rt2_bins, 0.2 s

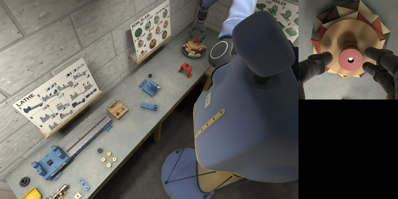R 56 -1007 994, 0 0 -100, -91 41 0, 56, tips 0 -40 177, 15 39 178, -15 38 178. Base. Camera 370 380 2106, 4 -53 -84, -100 -8 0

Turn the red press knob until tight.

0 128 129 128 129 129 210 161 128 128 128 128 128 128 128 128 128 128 128 128
